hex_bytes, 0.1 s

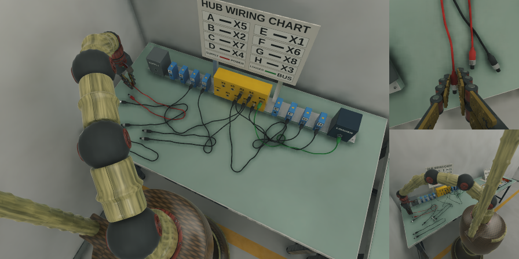R -415 1021 794, 0 100 0, -70 0 -71, 14. Base. Camera 1923, -8 89 45, 100 9 0

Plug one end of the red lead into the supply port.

83877D7817F57FAA2EF0C800800800
